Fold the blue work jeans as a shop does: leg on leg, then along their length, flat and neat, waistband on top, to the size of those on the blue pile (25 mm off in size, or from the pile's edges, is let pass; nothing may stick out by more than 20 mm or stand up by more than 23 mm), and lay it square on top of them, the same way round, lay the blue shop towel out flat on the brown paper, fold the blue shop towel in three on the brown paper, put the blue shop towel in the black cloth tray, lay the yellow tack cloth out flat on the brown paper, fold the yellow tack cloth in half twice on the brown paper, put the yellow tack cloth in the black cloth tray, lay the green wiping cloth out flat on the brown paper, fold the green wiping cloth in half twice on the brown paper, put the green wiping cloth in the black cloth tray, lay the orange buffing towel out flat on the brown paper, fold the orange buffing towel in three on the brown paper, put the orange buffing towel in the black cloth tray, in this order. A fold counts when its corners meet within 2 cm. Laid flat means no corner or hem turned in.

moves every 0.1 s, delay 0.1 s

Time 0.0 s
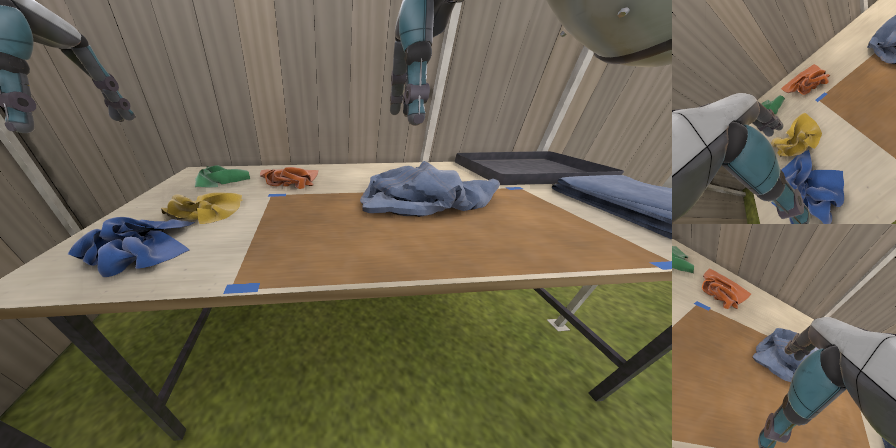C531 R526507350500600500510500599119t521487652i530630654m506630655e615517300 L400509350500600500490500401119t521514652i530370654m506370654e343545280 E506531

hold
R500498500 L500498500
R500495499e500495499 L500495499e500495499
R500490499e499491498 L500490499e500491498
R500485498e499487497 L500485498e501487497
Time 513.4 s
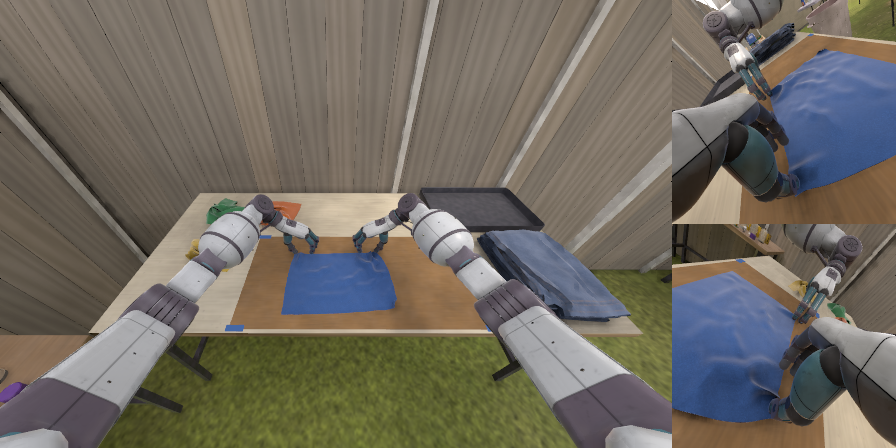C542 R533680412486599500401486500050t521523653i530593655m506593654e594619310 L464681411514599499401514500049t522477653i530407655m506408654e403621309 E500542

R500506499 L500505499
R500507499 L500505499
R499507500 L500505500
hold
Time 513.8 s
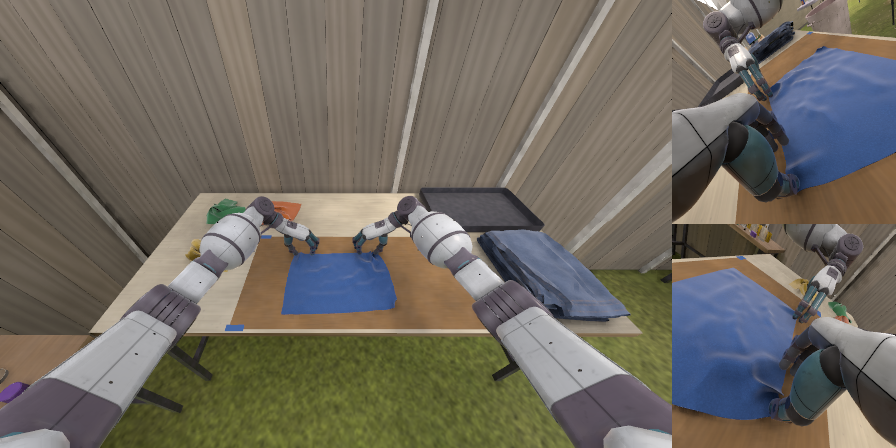C542 R533683412486599500401486500050t521523653i530593655m506593654e593620310 L464683411514599500401514500049t522477653i530407655m506408654e404621309 E500542

L500503500
R500503500t500501500
R500503500
R500503500 Lt500501501
R503503500t500501501 L499502501
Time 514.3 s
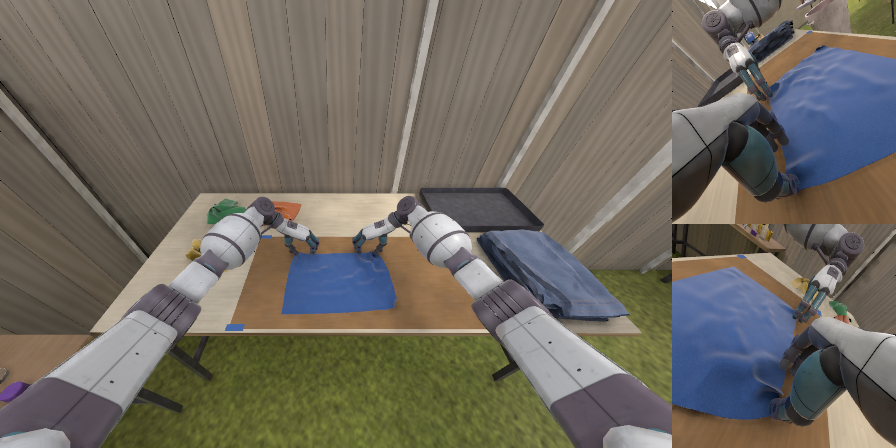C542 R533683412487599501401487500050t521523653i530593655m506593654e593619310 L464683411513599500401513500049t521476653i530407655m506408654e404621310 E500542

R507503500 L498502500
R509503499 L497503500
R510502499t501496501 L497503500
R510502500t501494501
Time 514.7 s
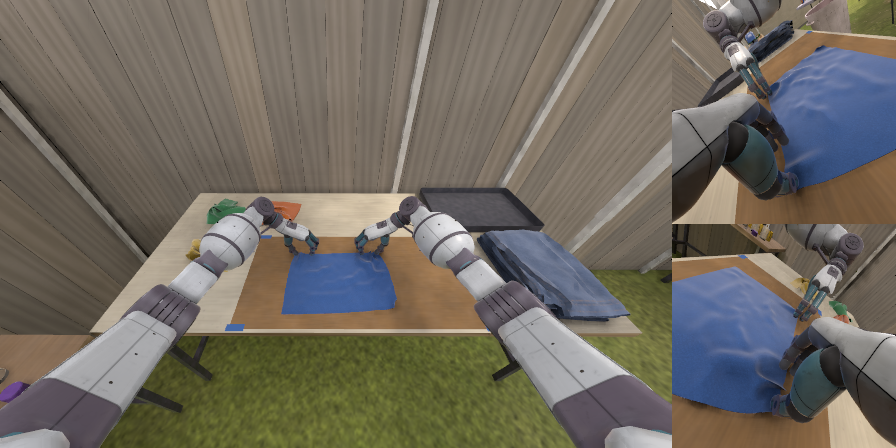C542 R536683412487599501401487500044t521529653i530593655m506593654e594620310 L464683411513599500401513500046t521474653i530407655m506408654e403621309 E500542

R510502500t501493501 L497503500t501505500
R510502500t500492500 L497503500
R511503500t500491500 L497503499t501506500
R510503499 L497502499t501506501
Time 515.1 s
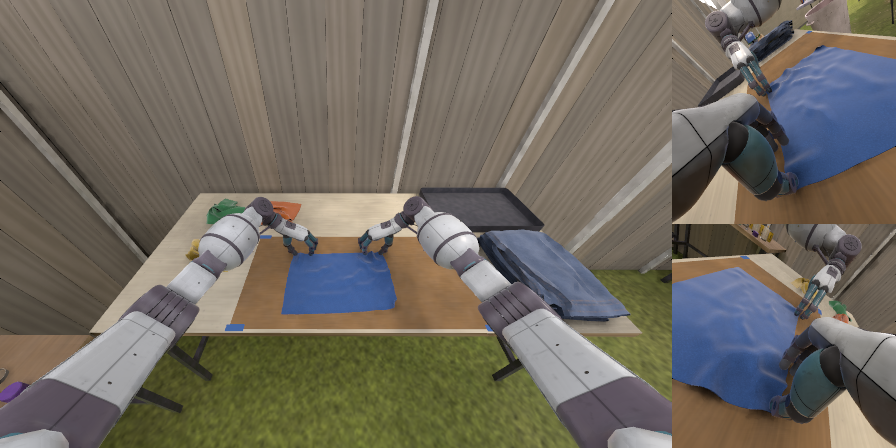C542 R539683411487599501401487500047t521526653i530593655m506593654e596619309 L463683411513599500401513500047t521475653i530407655m506408654e403621309 E500542

R510503499t500492501 L497503500t501506501e496498499
R510502500 L498503500
R510503500 L497503500
R507503500 Lt501505501
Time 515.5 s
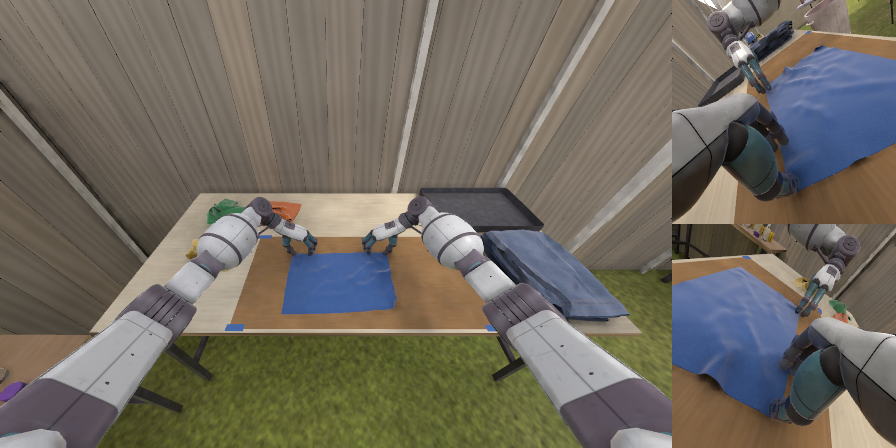C542 R543683411487599501401487500051t521522653i530593655m506593654e598619308 L462683410513599500401513501049t521476653i530407655m506408654e402621309 E500542

hold
hold
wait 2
R501496501t501496500 Lt501505500
R501489498e508496498
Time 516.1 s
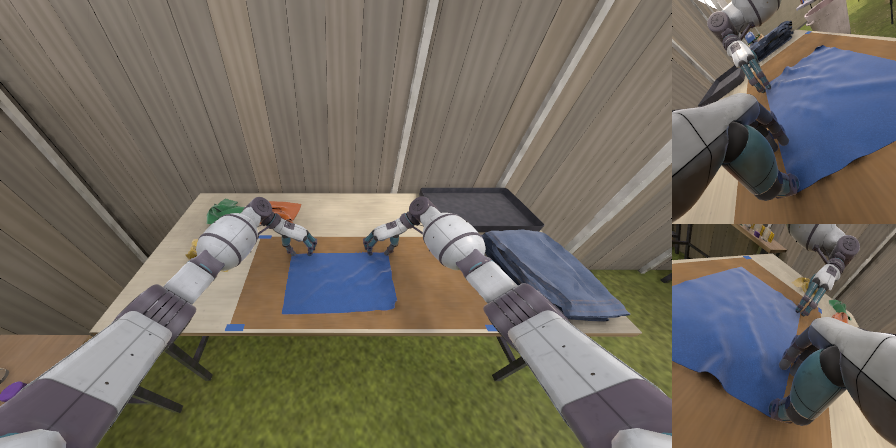C542 R544683411487599501401487500051t521522653i530593655m506593654e599619308 L462683410513599500401513501049t521477654i530407655m506408654e401621309 E500542

R501482487t501500500
R501480474t500504500 L499503500
R501484466499502500500
R501486466499504499500
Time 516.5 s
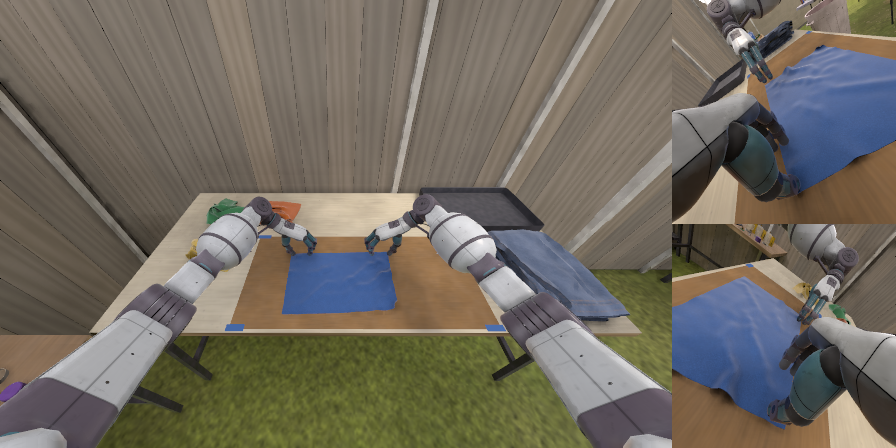C542 R544675403487599501401487501052t522521654i530593655m506593654e606619302 L462683411513599500401513500050t522478653i530407655m506408654e402620309 E500542

R500492466498508497500 Lt500503500
R500500465497513495500
R500502463497515495500 Lt500502500
R500501462498515495500 Lt500502501
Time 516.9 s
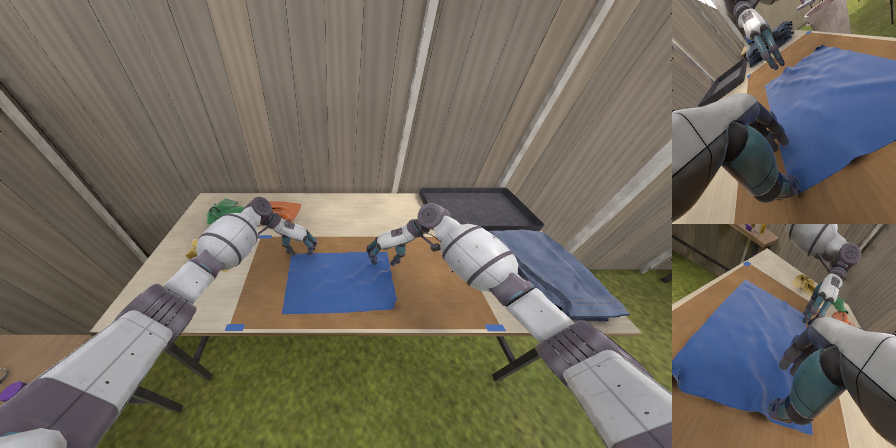C542 R545673388494600500402494516050t522522654i530593655m506593654e618622288 L462683411513599500401513500051t522478653i530407655m506408654e402620309 E500542

R501501463498515494500 Lt499501501
R501502463497515494500
R500502464497515494500e521495474
R500502464497514494500
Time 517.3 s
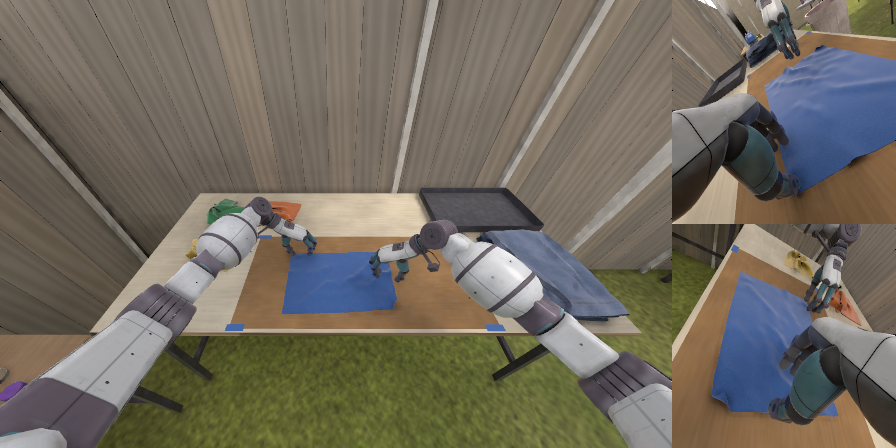C542 R546673371503600497408504539050t522522654i530593655m506593654e629623274 L462683411513599500401513500050t522478654i530407655m506408654e401620309 E500542

R501502465498514494500 Lt499501500
R501503467498514494500
R500501479498509496500
hold
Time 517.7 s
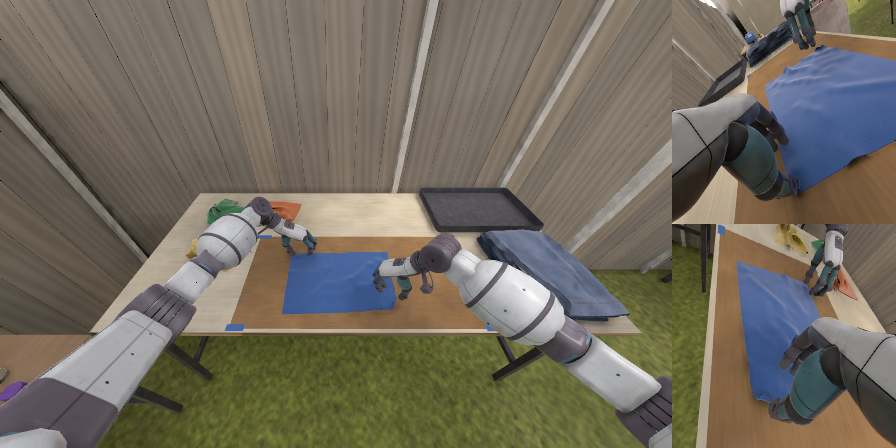C542 R546673356511599493419513557050t522522654i530593655m506593654e636621263 L462683411513599500401513500050t521478654i530407655m506408654e401620309 E500542

Lt500500499
hold
hold
hold
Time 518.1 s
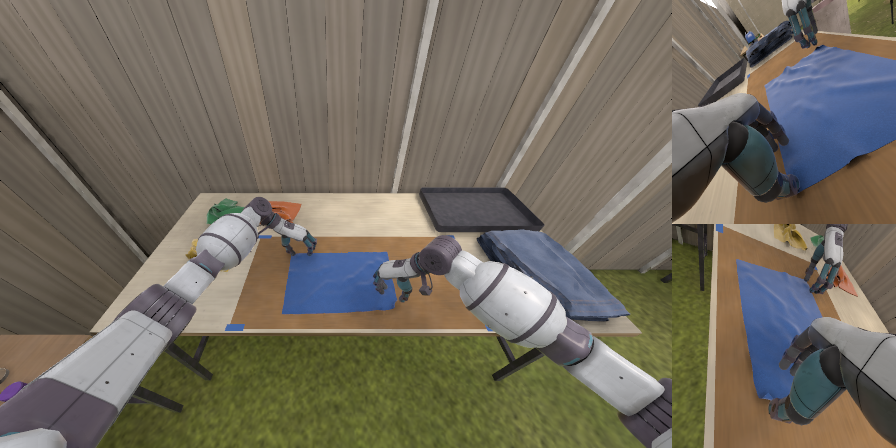C542 R546673356511599492419514557050t522522654i530593655m506593654e636621262 L462683410513599500401513500050t522477653i530407655m506408654e401620309 E500542

R501508499
R502515498 Lt499500501
R503518497
R503516497
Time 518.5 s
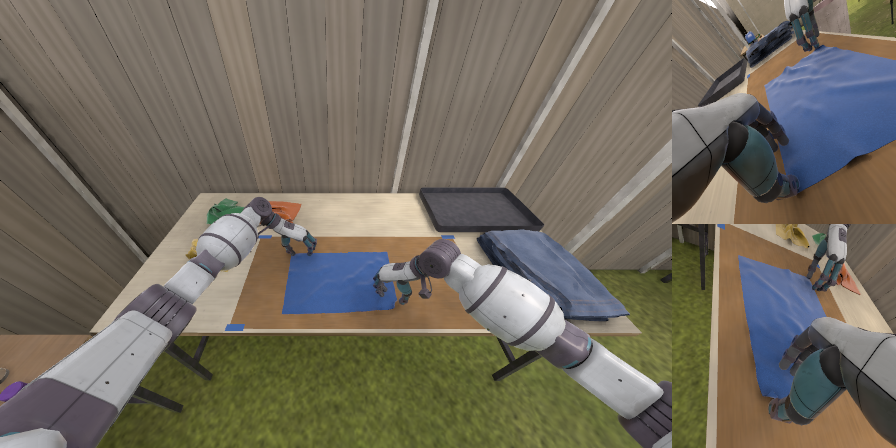C542 R547677355511599492419514557050t522522654i530593655m506593654e636622262 L462683411513599500401513500050t521477653i530407655m506408654e402620309 E500542

R502512497
R501507499
R501505500
R502505499 Lt500499500
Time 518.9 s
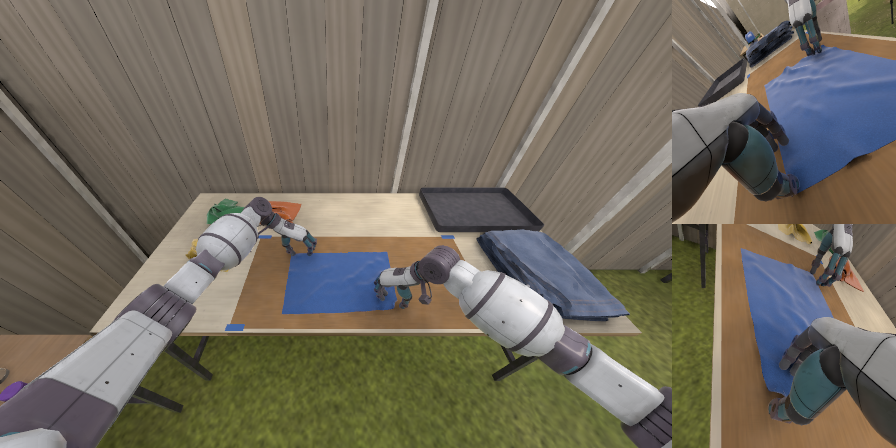C542 R548682354511599492419514557050t522522654i530593655m506593654e636623260 L462683411513599500401513500049t521477653i530407655m506408654e401620309 E500542

R504503497
R505502496
R505501495
R505501495
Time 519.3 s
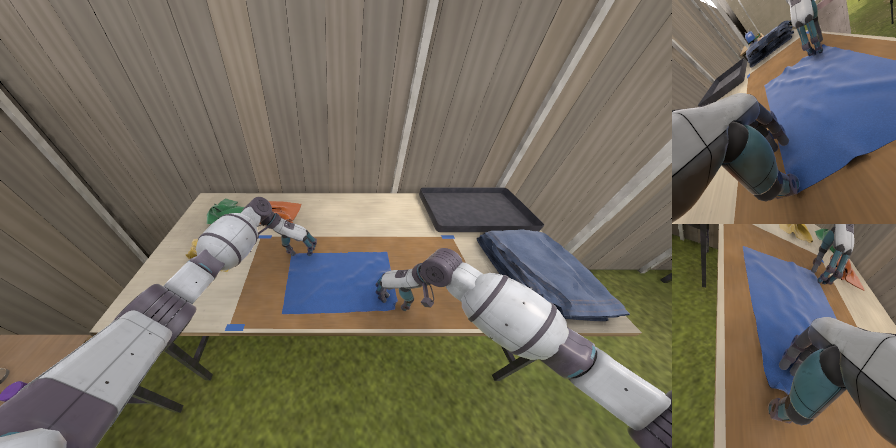C542 R549683353511599492419514557050t522522654i530593655m506593654e637622258 L462683411513599500401513500049t521477653i530407655m506408654e401620309 E500542

R506500496
R506500496
R505501496
R505501496
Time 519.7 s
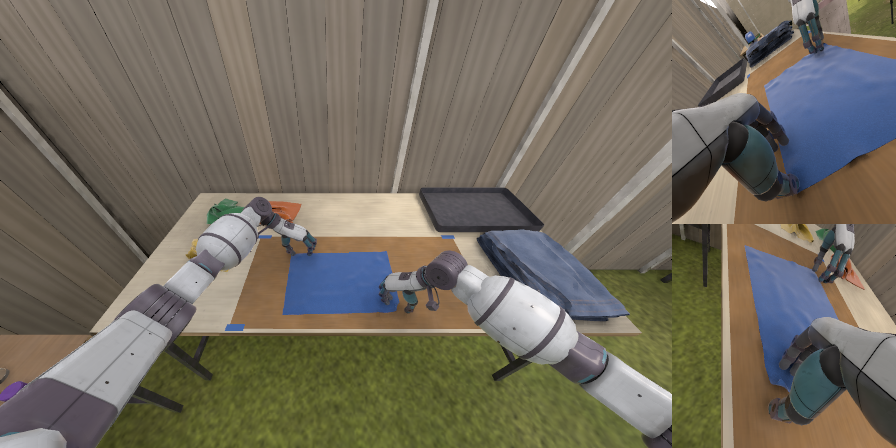C542 R552683350511599492419514557050t522522654i530593655m506593654e640620256 L462683411513599500401513500049t521477653i530407655m506408654e401620309 E500542

hold
hold
hold
R503500499
R505500497
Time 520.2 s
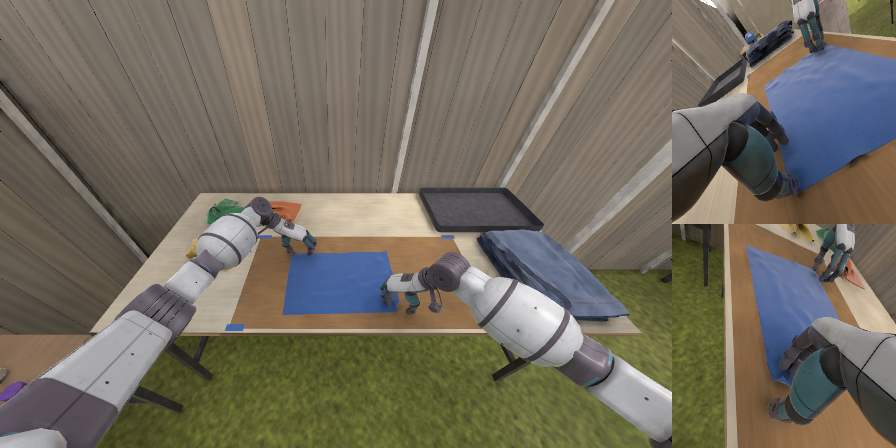C542 R553683350511599492419514557050t522522654i530593655m506593654e641620255 L462683411513599500401513500049t521477653i530407655m506408654e401620309 E500542

R506500497
R506500497
R506500497
R506500497
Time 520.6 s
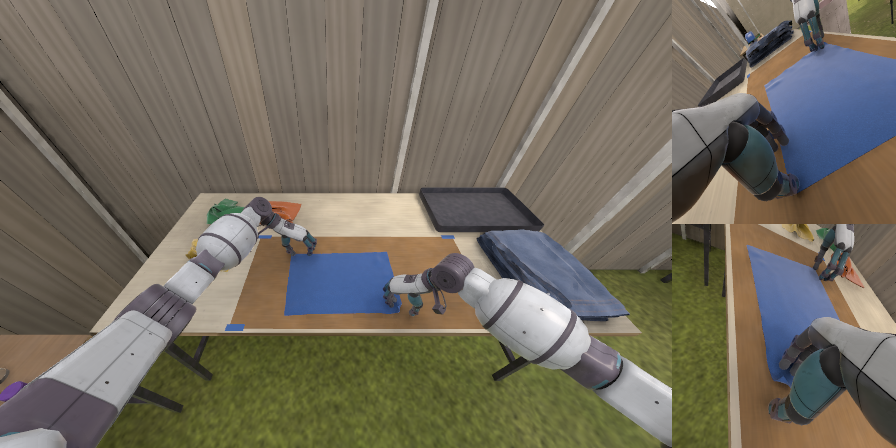C542 R555683348511599492419514557050t522522654i530593655m506593654e643618253 L462683411513599500401513500049t521477653i530407655m506408654e401620309 E500542

R507500497 Lt499500499
R507500497
R506501497
R506501497
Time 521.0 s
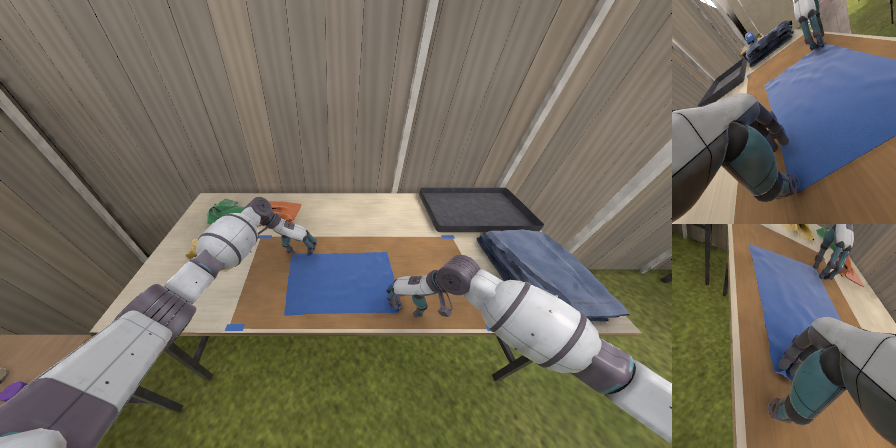C542 R558683347511599492419514557050t522522654i530593655m506593654e645616251 L462683411513599500401513500049t521477653i530407655m506408654e401620309 E500542

R507501497
R507501497 Lt500500501
R506501497
R505501496
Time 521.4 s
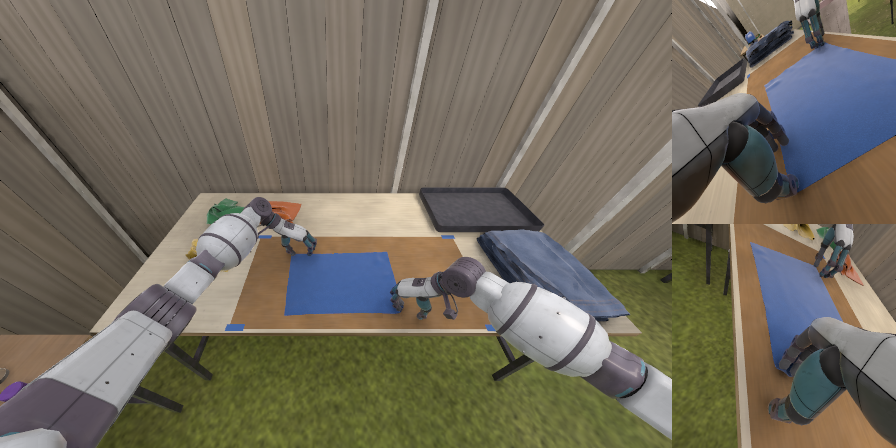C542 R561683345511599492419514557050t522522654i530593655m506593654e647614249 L462683411513599500401513500049t521477653i530407655m506408654e401621309 E500542

R506501496
R506501497
R504501498i500499500
hold
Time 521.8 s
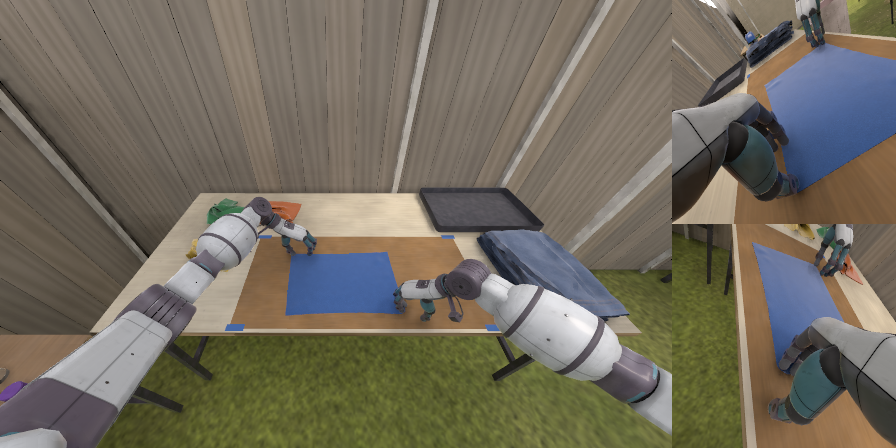C542 R563683344511599492419514557051t522522654i530593655m506593654e648612247 L462683411513599500401513500049t521477653i530407655m506408654e401620309 E500542

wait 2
R501500500i500498500
R503499499
R503499499 Lt500501500
R503499499
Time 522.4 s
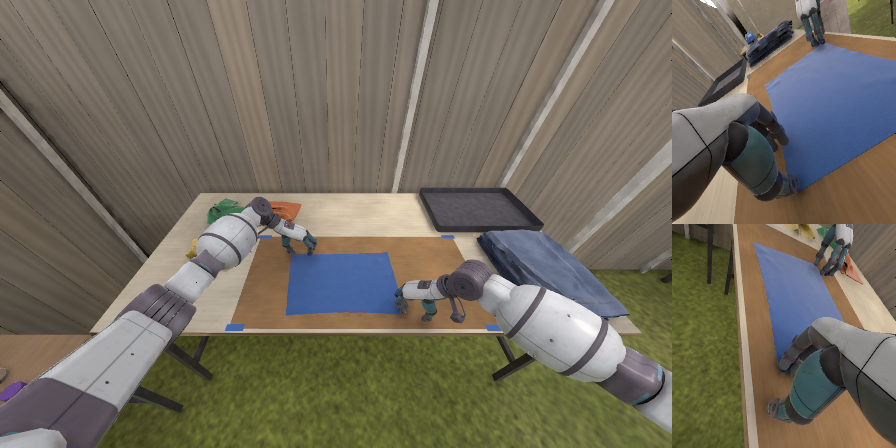C542 R564683343511599492419514557050t522523654i530593655m506593654e649611246 L462683411513599500401513500049t521477653i530407655m506408654e401620309 E500542

R503499498
R503500498
R503500498
R504500498
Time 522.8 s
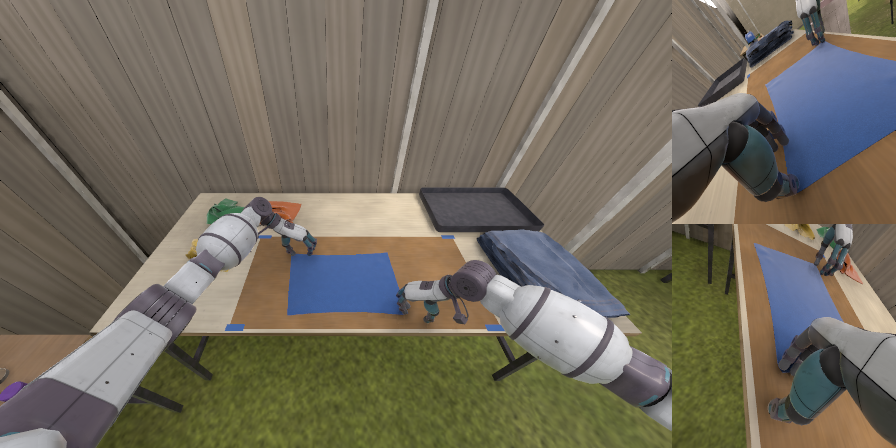C542 R565682342511599492419514557050t522523654i530593655m506593654e650610246 L462683411513599500401513500049t521477653i530407655m506408654e401620309 E500542

R504501498
R503502498
R503502498
R503501498
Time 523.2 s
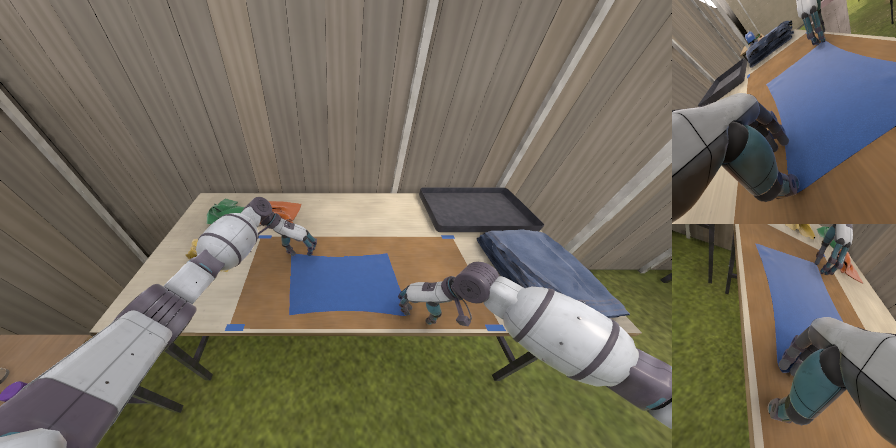C542 R567683341511599492419514557050t522523654i530593655m506593654e651609244 L462683411513599500401513500049t521477653i530407655m506408654e401620309 E500542

R502501499
Ri500499499 Lt500501501
hold
hold
R501499500i500498500
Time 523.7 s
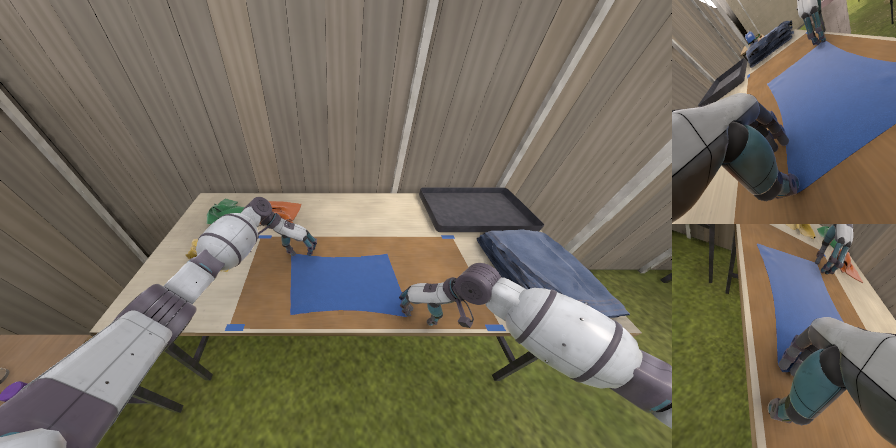C542 R567683340511599492419514557050t522523654i530593654m506593654e652608244 L462683411513599500401513500049t521477654i530407655m506408654e401620309 E500542

R501497501
R500497501
R500497500i500497500
R502498499i500500501
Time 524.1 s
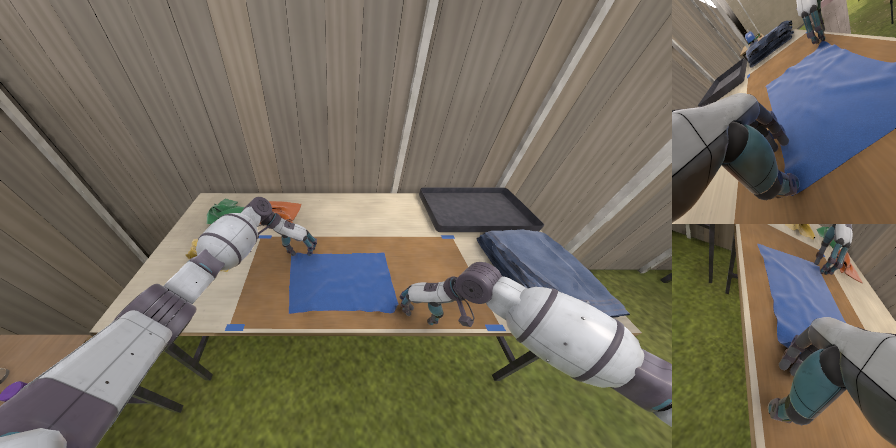C542 R568682340511599492419514557050t522523654i530592654m506593654e652608244 L462683411513599500401513500049t521477654i530407655m506408654e401620309 E500542

R503500499i500501500 Lt501502499
R503501498
R503501498
hold
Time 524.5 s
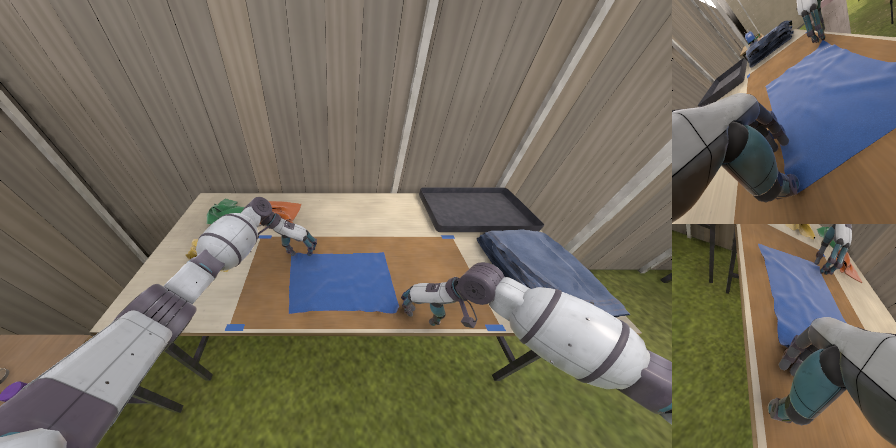C542 R569681340512599492419514557050t522523654i530592654m506593654e653606243 L462683411513599500401513500049t521477653i530407655m506408654e401620309 E500542

hold
Lt500501501
hold
R500499500
R500491500
R498483502
R492484506
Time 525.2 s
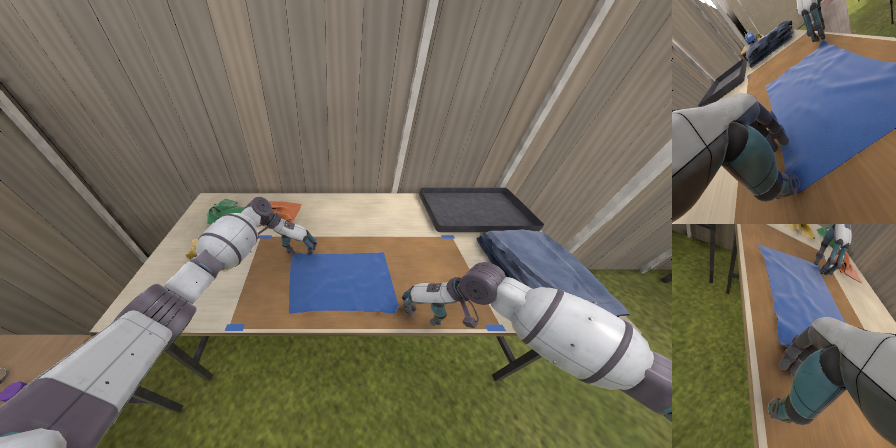C542 R569680339511599492419514557050t522523654i530592654m506593654e653605243 L462683411513599500401513500049t521477653i530407655m506408654e401620309 E500542

R485489510
R479493515
R475495518
R473495519
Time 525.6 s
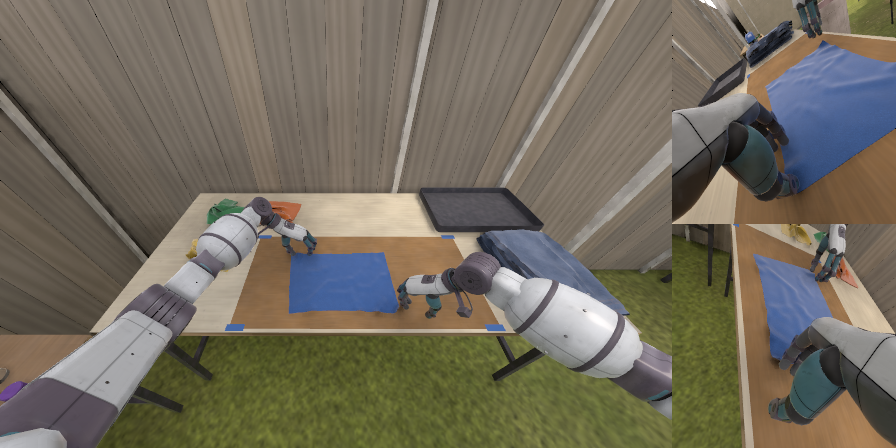C542 R563674344511599492419514557050t522523654i530592654m506593654e650608248 L462683411513599500401513500049t521477653i530407655m506408654e401620309 E500542

R473495519
R473496519
R475496518
R485498510
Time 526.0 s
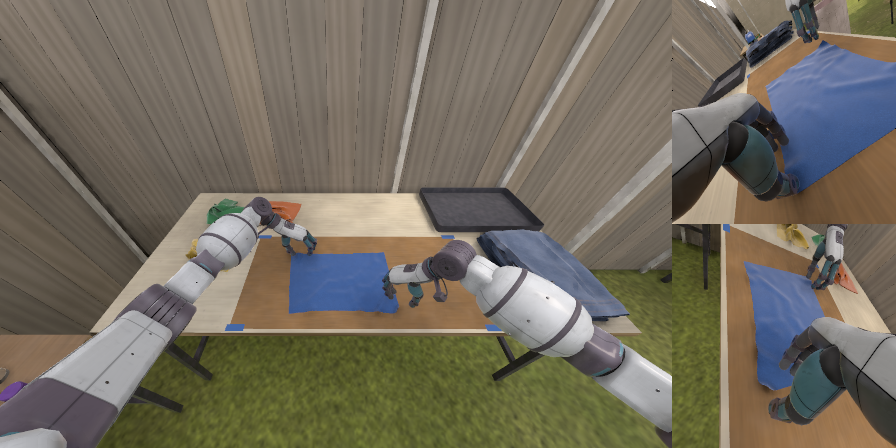C542 R552672352511599492419514557050t522523654i530592654m506593654e641617258 L462683411513599500401513500049t521477653i530407655m506408654e401620309 E500542

R495500503
hold
hold
R508507494
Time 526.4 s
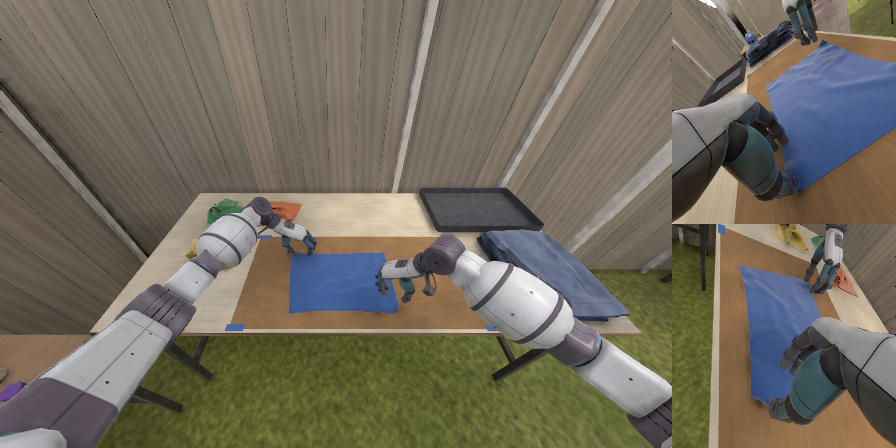C542 R548672354512599492419514557050t522523654i530593654m506593654e638619262 L462683411513599500401513500049t521477653i530407655m506408654e401620309 E500542

R514514488
R516517485
R515515486
R512511490
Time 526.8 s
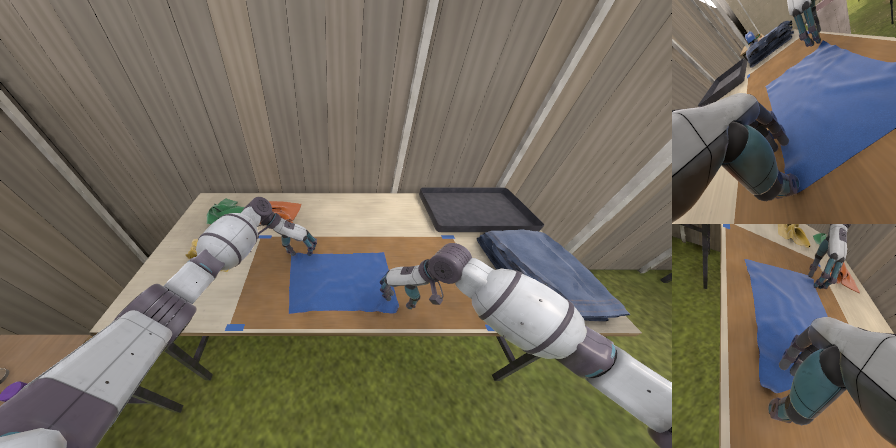C542 R552676350512599492419514557050t522523654i530593654m506593654e642617256 L462683411513599500401513500049t521477653i530407655m506408654e401620309 E500542

R509506494
R507503495
R507502495 Lt500501500
R507503496
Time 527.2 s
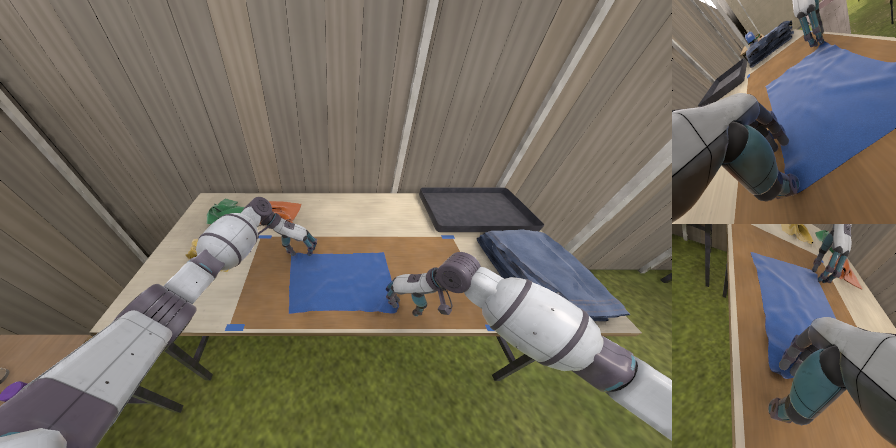C542 R557680346511599492419514557050t522523654i530593654m506593654e645615251 L462683411513599500401513500049t521477653i530407655m506408654e401620309 E500542

R507503497
R506503497
R506503497
R505504497
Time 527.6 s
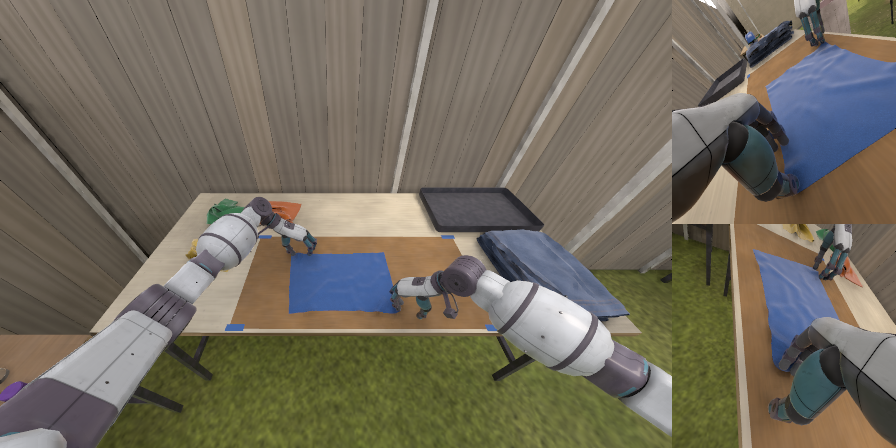C542 R560681344511599492419514557050t522523654i530593654m506593654e647613249 L462683411513599500401513500049t521477653i530407655m506408654e401620309 E500542

R505504497
R504504498
R503504499
R502504499
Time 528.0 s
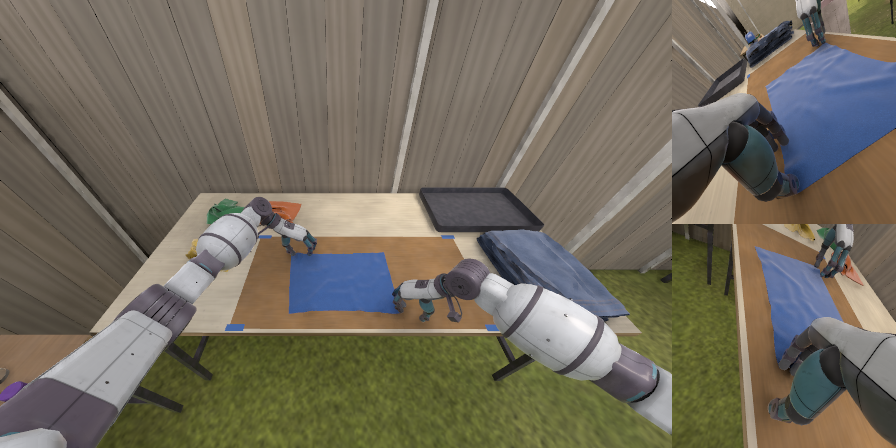C542 R562682343511599492419514557050t522523654i530593654m506593654e648612248 L462683411513599500401513500049t521477653i530407655m506408654e401620309 E500542

R501504499
hold
hold
hold
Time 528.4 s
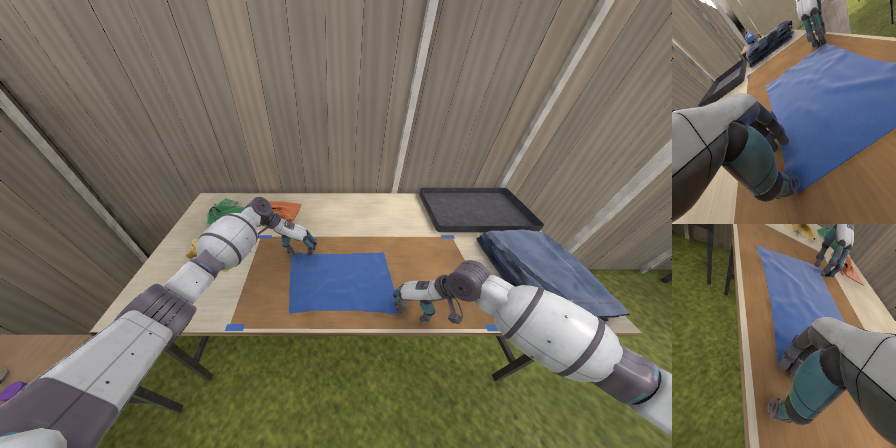C542 R562683343511599492419513557050t522523654i530593654m506593654e649612247 L462683411513599500401513500049t521477653i530407655m506408654e402620309 E500542

Ri500500501
hold
hold
hold
Lt501502500
Ri501501500
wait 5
Ri500501500
hold
Lt501501501
hold
hold
R500498500
R499494501
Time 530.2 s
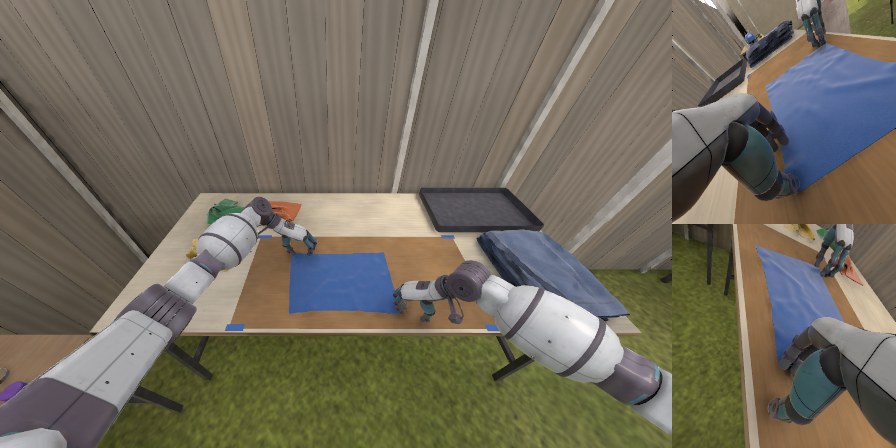C542 R563683343511599492419513557050t522523654i530593655m506593654e649612247 L462683411513599500401513501049t521477654i530407655m506408654e402620309 E500542

R496489505
R491487508
R486486511i500499500
R482485513
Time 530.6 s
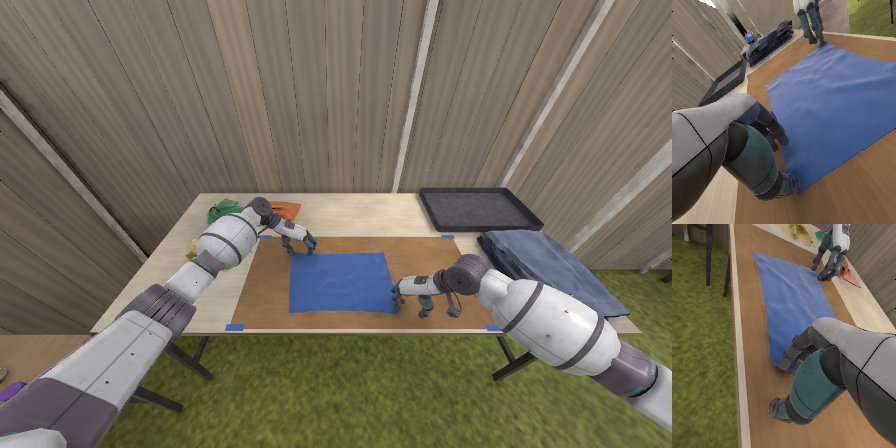C542 R560678345511599492419514557050t522523654i530593655m506593654e648612249 L462683411513599500401513501049t522477654i530407655m506408654e401620309 E500542

R481483514
R482484513
R489490508 Lt500502500
hold
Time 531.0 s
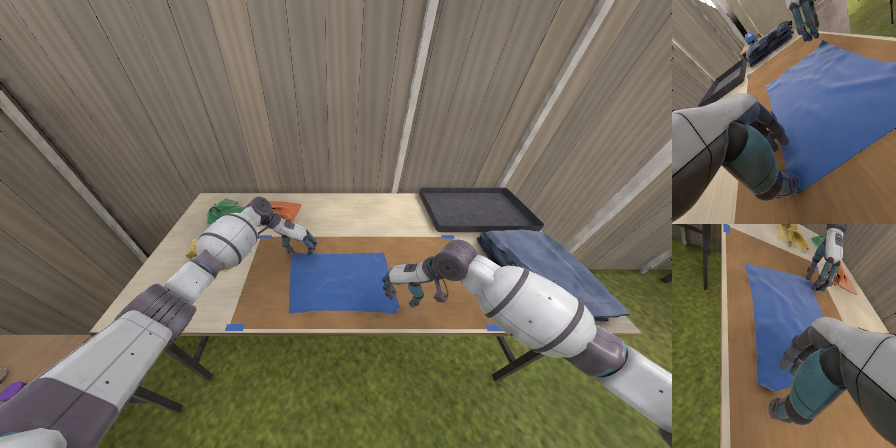C542 R552671351511599492419514557050t522523654i530592655m506593654e643616257 L462683411513599500401513500049t522477654i530407655m506408654e402620309 E500542

hold
hold
R497504501501502501500t499502500i500498500m500499500
R495507502502503503500t499506500i500495500m500495500
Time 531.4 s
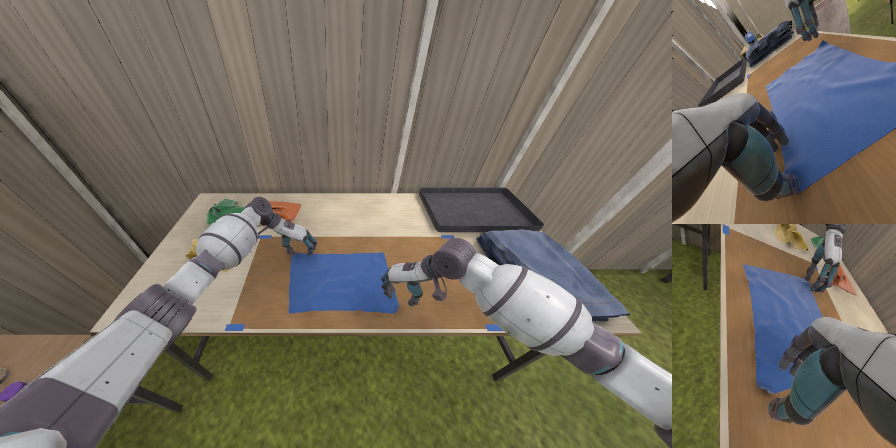C542 R552671351511599492419514558050t522523654i530592655m506593654e642616258 L462683411513599500401513501049t521477653i530407655m506408654e401620309 E500542

R494508503503504503500t500509500i500492500m500492500
R495508503503504503500t500511500i500490500m500490500
R494508502503504503500t500507500i500497500
R495508502503504503500t500506499i500496499m500498500 Lt500501499
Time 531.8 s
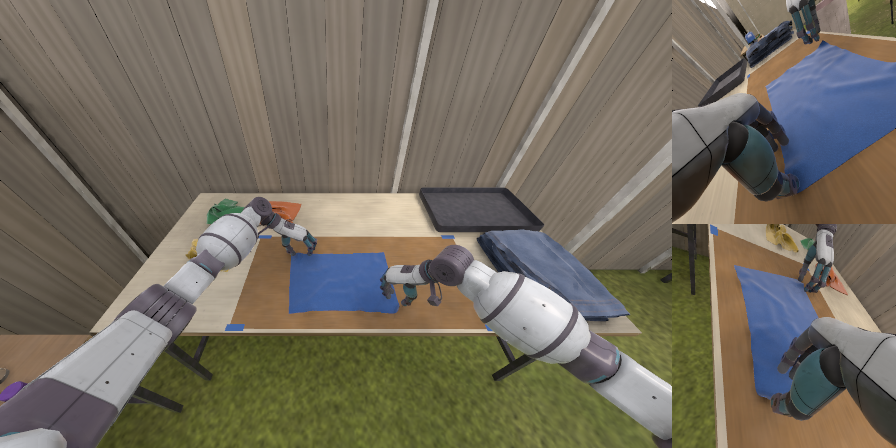C542 R549674352506600496423508563031t522533654i530583655m506584654e641618255 L462683411513599500401513500049t521477653i530407655m506408654e401620309 E500542

R494508502502504503500t500499500i500498500m500499500
R494508503502504503500t500502500i500495500m500497500
R494508503503504503500t500502500m500496500 Lt500501500
R495507502503504503500t501508498i500496499 Lt500501501
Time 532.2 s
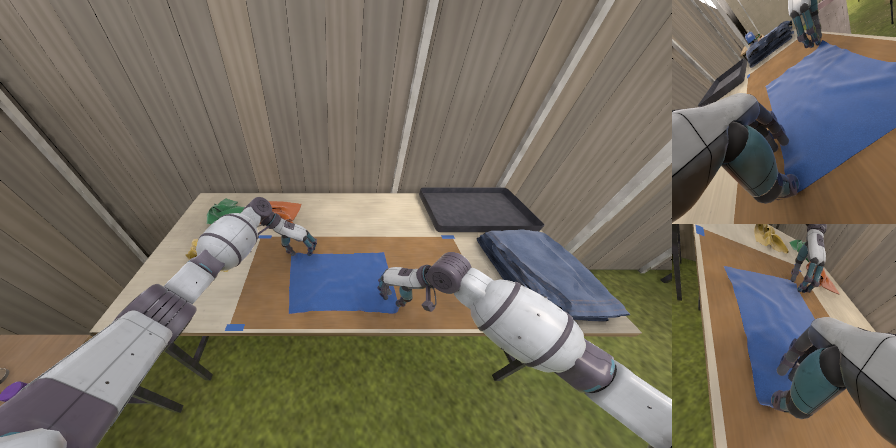C542 R547678353502600498426502568025t521535653i530580655m506581654e640622252 L462683411513599500401513500049t521477652i530407655m506408654e402621309 E500542

R497504501t500501500i500499500m500499500
Rt500503500i500498500m500499500
Rt500507498i500495499m500498499
Rt500499500i500501500m500500501
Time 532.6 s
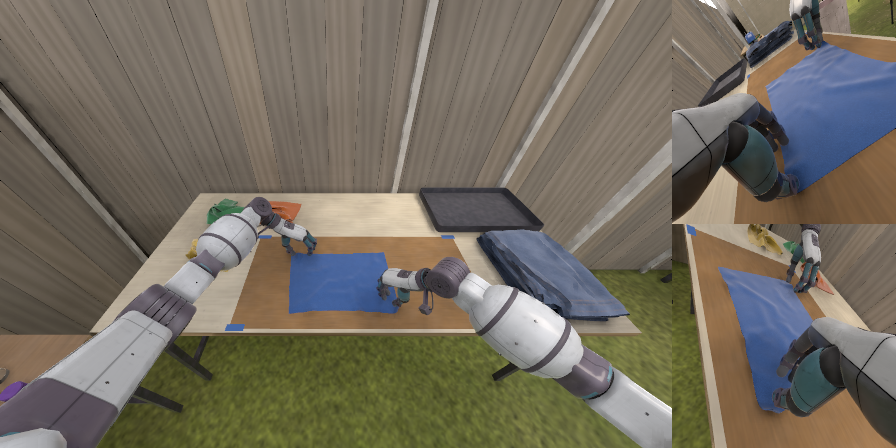C542 R545679354499600501428499570019t522539653i530577654m506578654e639623250 L462683411513599500401513500049t521477653i530407655m506408654e401621309 E500542

Rm500500501
R503502498m500501501
R505504496
R506505495 Lt500501501
